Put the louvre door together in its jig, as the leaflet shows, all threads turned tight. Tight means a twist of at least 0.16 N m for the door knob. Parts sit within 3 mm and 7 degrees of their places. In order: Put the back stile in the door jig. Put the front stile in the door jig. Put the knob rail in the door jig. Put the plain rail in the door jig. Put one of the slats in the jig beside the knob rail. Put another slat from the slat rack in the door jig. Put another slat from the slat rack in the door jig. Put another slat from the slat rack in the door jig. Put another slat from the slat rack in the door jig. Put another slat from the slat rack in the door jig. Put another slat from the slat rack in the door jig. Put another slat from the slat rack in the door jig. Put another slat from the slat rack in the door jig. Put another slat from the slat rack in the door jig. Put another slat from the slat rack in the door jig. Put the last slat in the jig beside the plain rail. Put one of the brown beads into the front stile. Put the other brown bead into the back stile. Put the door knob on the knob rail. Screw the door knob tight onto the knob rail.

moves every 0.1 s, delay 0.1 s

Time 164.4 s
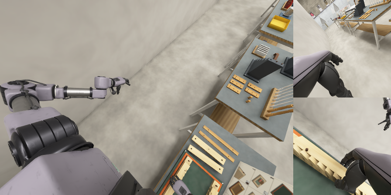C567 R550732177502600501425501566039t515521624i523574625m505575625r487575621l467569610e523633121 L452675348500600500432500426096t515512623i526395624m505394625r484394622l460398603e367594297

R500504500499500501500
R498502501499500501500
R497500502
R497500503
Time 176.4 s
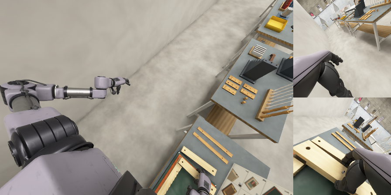C566 R595724192502600499567500575044t514518624i523576625m505577625r487577622l467571609e522638130 L455672348500600500433500426096t515512623i526395624m505394625r484394622l460398603e371591296

R500502499499500499500
R500505499499499499500
R499505499499499499500
R499503500
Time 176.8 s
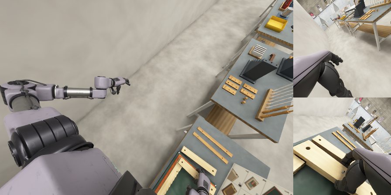C566 R594726191503600498566500575044t514518624i523576625m505577625r487577622l467571609e522638131 L454672348500600500433500426096t515512623i526395624m505394625r484394622l460398603e371591296

R498502500
R498501501499499500500
hold
R500501501
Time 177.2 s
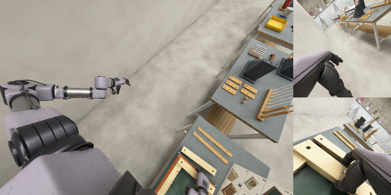C566 R594727191503600497565500576044t514518624i523576625m505577625r487577622l467571609e521639132 L455672348500600500433500426096t515512623i526395624m505394625r484394622l460398603e371591296

hold
R500502500501500500500
R499502500501500501500
R499502499501500501500
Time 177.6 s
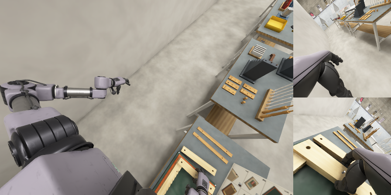C566 R594727191503600498565500576044t514518624i523576625m505577625r487577622l467571609e521639132 L455672348500600500433500426096t515512623i526395624m505394625r484394622l460398603e371591296

R499502498501501501500
R499503497500502501500
R500502498
R500502499501500501500t505537488
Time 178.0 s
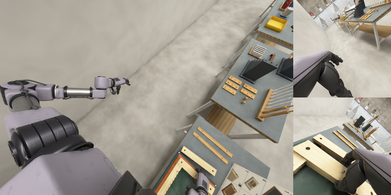C566 R594728191502600498567500574044t514518624i523576625m505577625r487577621l467571609e522639132 L455672348500600500433500426096t515512623i526395624m505394625r484394622l460398603e371591296

R500504499
R501506499
hold
hold
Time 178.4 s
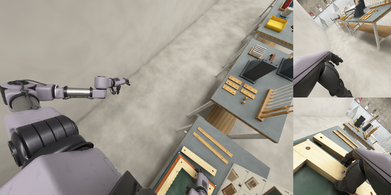C566 R594730191501600499566500575044t514518624i523576625m505577625r487577621l467571609e522639132 L455672348500600500433500426096t515512623i526395624m505394625r484394622l460398603e371591296

R500499500
hold
R500500500t503528492i499485497m500491498r500496499
Rt501510499i500495500m500497500r500499500
Rt500499500i500501500m500501500r500501500
Rl500501500
Ri500501500m500501500r500501500l500502500
Rt500500499i500501500m500501500r500501500
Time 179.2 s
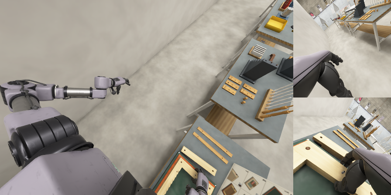C566 R594730191501600499567500575048t514516624i523578625m505578626r486578622l467571609e522639133 L455672348500600500433500426096t515512623i526395624m505394625r484394622l460398603e371591296

Rt500498500i500503500m500503500r500503500l499504500
Rt500493500i501507500m500507500r499506500l498508500
Rt501491500i501508500m500508500r499508500l498512500
Rt501494500i500505500m500505500
Rt501498500i500501500m500501500r500502500
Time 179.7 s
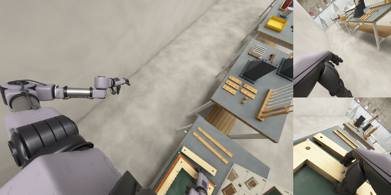C566 R594730191501600499567500575062t515509624i524586626m505586626r486586622l465582609e522639133 L455672348500600500433500426096t515512623i526395624m505394625r484394622l460398603e371591296

Ri500498500m500498500r500499500
R500498500t500501500r500498500
R500487500
R501474501t499500500i500501500m500501500r500501500l500502500
R506464509500498500500r500501500
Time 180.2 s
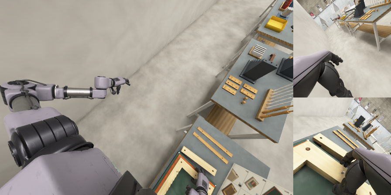C566 R594728191501600499567500575062t515508624i524585626m505585626r486585622l464585609e522638131 L455672348500600500433500426096t515512623i526395624m505394625r484394622l460398603e371591296

R512462520501497501500l500501500
R519474533501496501500
R524492541500495500500t501500500
R524509542500495500500
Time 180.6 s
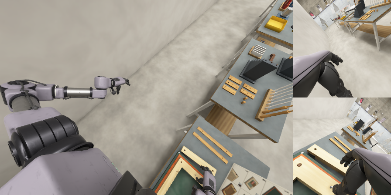C566 R599714199500600500564500577063t514508624i524586626m505586626r486586622l464586609e527637129 L455672347500600500433500426096t515512623i526395624m505394625r484394622l460398603e371591297

R521520535500496500500
R513525521
R505524509500499500500
R500515502
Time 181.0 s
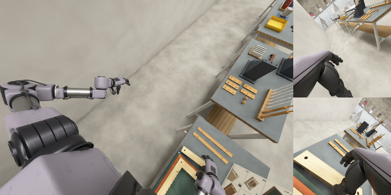C566 R608721214500600500559500581063t515508624i524586626m505586626r486586622l464586609e533646147 L455672348500600500433500426096t515512623i526395624m505394625r484394622l460398603e371591296

R500505500
hold
hold
R500511499
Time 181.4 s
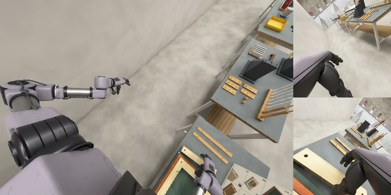C566 R608725214500600500559500581063t515508624i524586626m505586626r486586622l464586609e534647150 L455672348500600500433500426096t515512623i526395624m505394625r484394622l460398603e371591296

R500522499
R499524500
R500519500
R500510500
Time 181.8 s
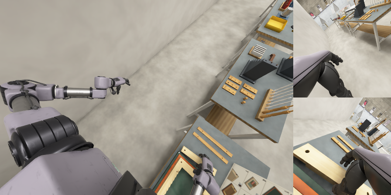C566 R608732214500600500559500581063t515508624i524586626m505586626r486586622l464586609e534648154 L455672348500600500433500426096t515512623i526395624m505394625r484394622l460398603e371591296

hold
R500500500
Rt500502500i500499500m500498500r500498500l501497500
Rt500506500i500495500m500495500r500495500l501494500
Rt500509500i499492500m500491500r501492500l502492500
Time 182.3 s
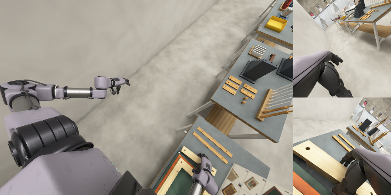C566 R608735214500600500559500581063t515508624i524586626m505586626r486586622l464585609e535648156 L455672348500600500433500426096t515512623i526395624m505394625r484394622l460398603e371591296

Rt500511500i499490500m500489500r501490500l502491500
Rt500510500i499489500m500493500r501490500l501495500
Rt500499500i500499500m500499499r500495500l501495500
Rt501517497i500493498m500496498r500498500
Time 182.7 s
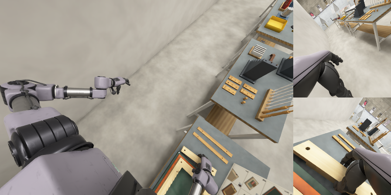C566 R608735214500600500559500581046t515516625i523577626m505577626r487576622l466575609e535648156 L455672348500600500433500426096t515512623i526395624m505394625r484394622l460398603e371591296

Rt503536490i499485496m500491497r500496499
R500498500t504548482i498477494m500488497r500494499
R500488500t504546482
R501475500t505546481i498474493m500484496l500498500
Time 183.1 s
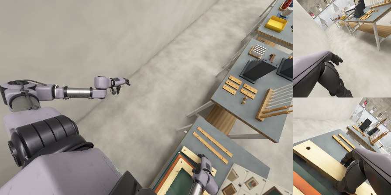C566 R607735214500600500559500581044t515518624i523576625m505577625r487576622l467573609e534648155 L455672348500600500433500426096t515512623i526395624m505394625r484394622l460398603e371591296

R501465500l501497500
R500460500t505545482
R500464500t504542484i498476494m500485496l500499500
R501472501t504539487i498478495m500486497
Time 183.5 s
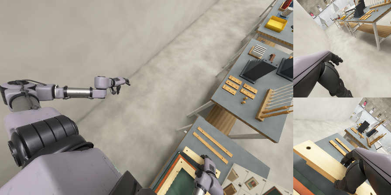C566 R607721214500600500559500581043t515519624i523576625m505577625r487577622l467570609e533646148 L455672348500600500433500426096t515512623i526395624m505394625r484394622l460398603e371591297

R501484501t504535489i498480496m500487497r500494499
Rt503533490i499481496m500488497
Rt503531491i499482496m500489497r500495499
Rt502529492i499483497
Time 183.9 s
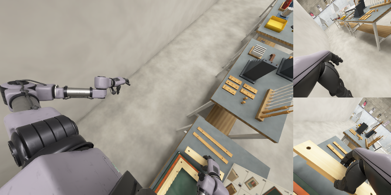C566 R608714214500600500559500581044t515518624i523577625m505577626r487577622l467570609e534644144 L455672348500600500433500426096t515512623i526395624m505394625r484394622l460398603e371591296

B500500499
Rt502531491 B498503493
Rt503533490i499482496 B494508481
Rt503534490i499481496m500488497r500495499 B490515467
Rt503535489i498480495r500494499 B487521455
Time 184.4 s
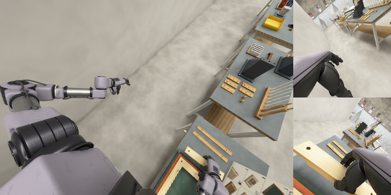C566 R607714213500600500560500580044t515518624i523577626m505577626r487577622l467570609e532644144 L455672348500600500432500427096t515512623i526395624m505394625r484394622l460398603e371591298

R499500500t503536489 B485525445
B482528436
B480532429
B480533426
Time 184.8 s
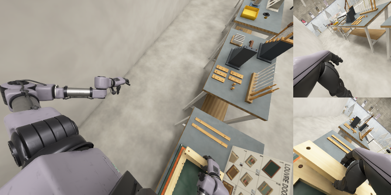C567 R605716207500600500561500579044t515518624i523576625m505577626r487577622l467570609e529646139 L456674345500600500431500428096t515512623i526395624m505394625r484394622l460398603e370593296

B480534424
B481533428
B482531431
B483527438
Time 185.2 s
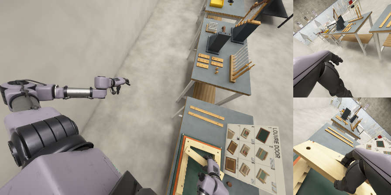C567 R610715212500600500561500579044t515518624i523576625m505577626r487577622l467570609e534646144 L460674349500600500431500428096t515512623i526395624m505394625r484394622l460398603e375592300

B485523448
B488518459
B493512472
B497506486
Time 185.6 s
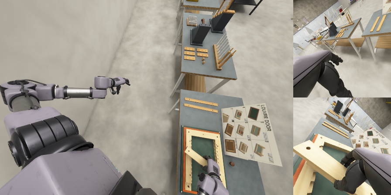C567 R603714210500600500560500580044t515518624i523576625m505577626r487577622l467570609e529644141 L451672346500600500432500427096t515512623i526395624m505394625r484394622l460398603e367591296

hold
hold
hold
hold
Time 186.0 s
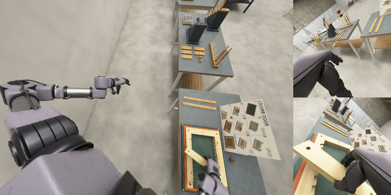C566 R608715213500600500559500581044t515518624i523576625m505577626r487577622l467570609e534645143 L454673346500600500433500426096t515512623i526395624m505394625r484394622l460398603e371592295

R500499498
R502499489500496500500
R503499478500492500500
R505499465500489499500
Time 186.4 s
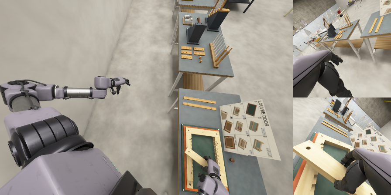C566 R608715211500600500557500582044t515518624i523576625m505577626r487577622l467570609e536644141 L454673347500600500433500426096t515512623i526395624m505394625r484394622l460398603e371592295

R506499457500486499500
R507499452500484500500
R508499450500484500500
R508500451499484500500
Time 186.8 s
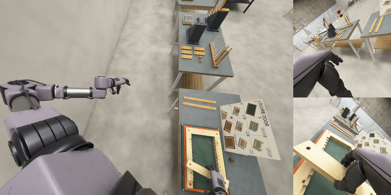C566 R610715194501600500539500592044t515518624i523576625m505577626r487577622l467570609e546631124 L454673346500600500433500426096t515512623i526395624m505394625r484394622l460398603e371592295

R507502452499484500500
R507510461500487499500
R505520470500490500500
R502523484
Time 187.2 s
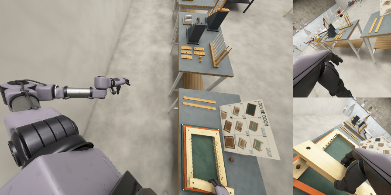C566 R614717174503600499517500598044t515518624i523576625m505577626r487576622l467570609e558617116 L454673346500600500433500426096t515512623i526395624m505394625r484394622l460398603e371592295

R501520495500498500500
R500512499
hold
hold
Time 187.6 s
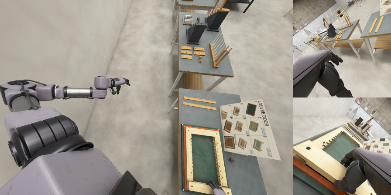C566 R614725170502600500512500599044t515518624i523576625m505577626r487576622l467570609e558623121 L454673347500600500433500426096t515512623i526395624m505394625r484394622l460398603e371592295

R500500500
hold
hold
R499502500
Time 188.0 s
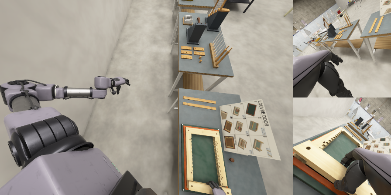C566 R614726170503600500512500599044t515518624i523576625m505577626r487576622l467570609e558623121 L454673346500600500433500426096t515512623i526395624m505394625r484394622l460398603e371592295

R498505501500499499500
R498505501
R500503501
R499501501499500499500
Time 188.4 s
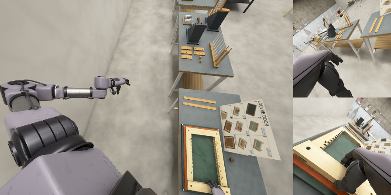C566 R613727170503600500511500599044t515518624i523576625m505577626r487577622l467570609e557625122 L454673346500600500433500426096t515512623i526395624m505394625r484394622l460398603e371592295

R498500501500501499500
R498501500500501499500
hold
R498502500
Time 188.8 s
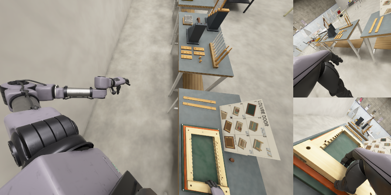C566 R613728171505600499512500599044t515518624i523576625m505577626r487577622l467570609e556625122 L454673346500600500433500426096t515512623i526395624m505394625r484394622l460398603e370592295

R499502500500500501500
R499502500500500502500
R499503500500500502500
R500503500500498501500
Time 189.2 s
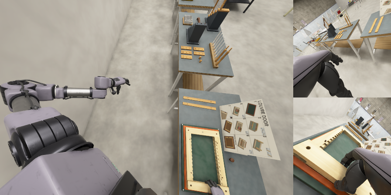C566 R613728171504600499512500599044t515518624i523576625m505577626r487577622l467570609e556626123 L454673346500600500433500426096t515512623i526395624m505394625r484394622l460398603e370592295

R500502501500497501500
R500501501500499501500
R500502500
R500505500501500501500
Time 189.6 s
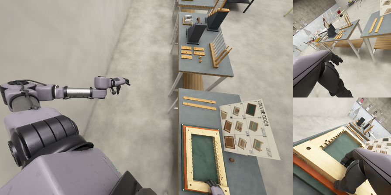C566 R614729171502600499510500599044t515518624i523576625m505576626r487576622l467570609e557627125 L454673346500600500433500426096t515512623i526395624m505394625r484394622l460398603e370592295

R500506500501500502500
hold
hold
R500500500
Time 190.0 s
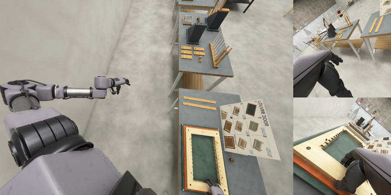C566 R614731171500600500511500599044t515518624i523576625m505576626r487576622l467570609e558628127 L454673346500600500433500426096t515512623i526395624m505394625r484394622l460398603e370592295

hold
Rt502528493i499486498m500492499r500496499
Rt501510499i500495500m500497500r500499500
Rt500499500i500501500m500501500r500501500
R500501500l500501500
Ri500501500r500501500l500502500
Rt500500499m500501500r500501500
Rt500498500i500503500m500503500r500503500l499504500
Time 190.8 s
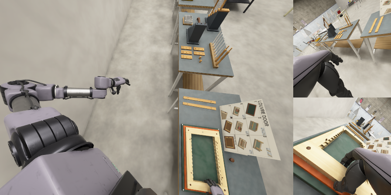C566 R614731171500600500510500599048t515515624i523579626m505578626r486578622l467571609e558628127 L454673346500600500433500426096t515512623i526395624m505394625r484394622l460398603e370592295

Rt500493500i501507500m500507500r499506500l498508500
Rt500491500i501509499m500508499r499508500l498511500
Rt500494500i501505500m500505500r500505500
Rt500498500i500501500m500501500
Rt500501500i500498500m500499500l499503500
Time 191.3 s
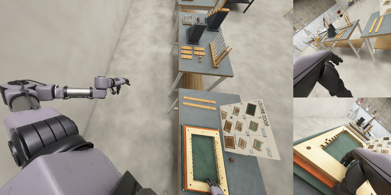C566 R614731171500600500510500599064t515507624i524587625m505586625r486585622l465582609e558629127 L454673346500600500433500426096t515512623i526395624m505394625r484394622l460398603e370592295

R500498500
R500490500
R500481499
R501471499
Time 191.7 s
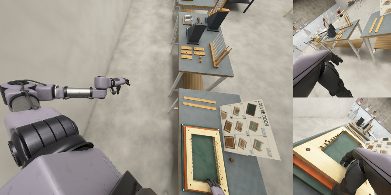C566 R614729171500600500510500599062t515508624i524585625m505585625r486585622l464585609e558627126 L454673346500600500433500426096t515512623i526395624m505394625r484394622l460398603e371592295

R501466500500501500500
R500470500
R499478500500500500500
R499489501
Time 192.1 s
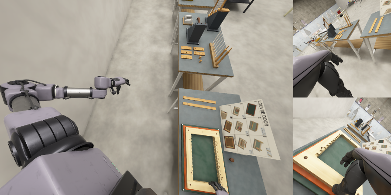C566 R614716171501600500511500599062t515508624i524585625m505585625r486585622l464585609e561615116 L454673346500600500433500426096t515512623i526395624m505394625r484394622l460398603e370592295

hold
hold
hold
hold
Rt500498501i500503501m500501500r500498499
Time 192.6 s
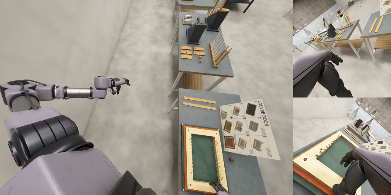C566 R614714171501600500511500599062t515508624i524585625m505585625r486585622l464585609e562612114 L454673346500600500433500426096t515512623i526395624m505394625r484394622l460398603e370592295

Rt500492501i501510501m500506501r501484496l502493501
Rt500485500i501513501m500514501r503462478l506471495
Rt500483498i502516498m500518500r503460459l509453473
Rt500487498i501511498m500515499r501473456l507463455
Rr500491469l503482460
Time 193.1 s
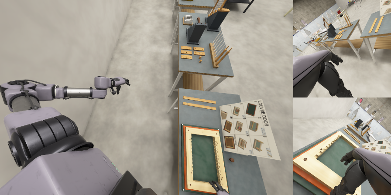C566 R614714171501600500511500599089t515494625i525599626m505598626r489548600l470554603e562612114 L454673346500600500433500426096t515512623i526395624m505394625r484394622l460398603e370592295

Rr500498487l500498478
Rr500499494l500501492
R500500500500501500500t500502501i500499501m500498500r500500496l500501496
R500500498500505500500t500505501i500495501m500495500
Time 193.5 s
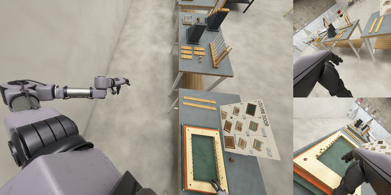C566 R614714171501600500511500599096t515488623i526606624m505606625r489539569l473537562e562612114 L454673346500600500433500426096t515512623i526395624m505394625r484394622l460398603e370592295

R499500496500510500500t500508501i499492501m500492500r500501498
R499500495500513500500t500510501i499491500m500490500
R499500494500516500500t500512501i499490500m500489500
R498500494500518500500i499490500m500489500
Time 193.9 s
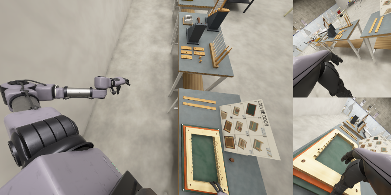C566 R614714169500600500524500597088t515494624i525597626m505598625r489540566l473537560e561610112 L454673346500600500433500426096t515512623i526395624m505394625r484394622l460398603e371592295

R498500493501519499500i499490500m500489500
R499500493501519499500t500502498i499489500m500489500
R498500493501519499500t500505499i499489500m500489500
R498501493500520499500t500508500i499489500m500489500
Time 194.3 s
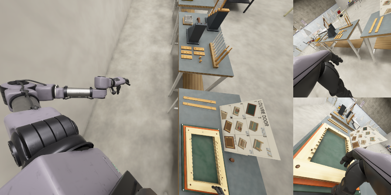C566 R613714166501600500549499587065t515504625i524584625m505584625r489540566l473537560e554611109 L454673346500600500433500426096t515512623i526395624m505394625r484394622l460398603e371592295

R498501492500520499500t500510500i499489500m500489500
R498501492500520499500t500511500i499489500m500489500
R498501492501520499500t500511500i499489500m500489500
R499501492501520499500t500511500i499494500m500495500
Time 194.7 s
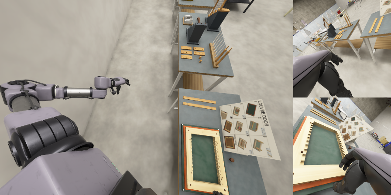C566 R612714163501600500573499569041t515515625i523570626m505570625r489540566l473537560e544615108 L454673346500600500433500426096t515512623i526395624m505394625r484394622l460398603e370592295

R499501492500519499500t500511500i500495500m500495500
R498501491500519499500t500511500m500497500
R498500491501520499500t500509498i499493498m500493498r500500499l500500499
R499500491501520500500t500501500i500499500m500499500r500500501
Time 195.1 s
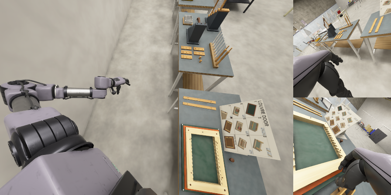C566 R611714159502600500589498545020t515528625i522562626m505563626r489540566l473537560e539617108 L454673346500600500433500426096t515512623i526395624m505394625r484394622l460398603e370592295

R499500491500520500500t500501500r500500501
R498500490500519500500t501509498i500497499m500496499r500500499
R498500490500519499500t502524491i499489496m500489495r500500497l500500498
R498500489500519499500t499499500i500501500m500501500r500499500l500500501
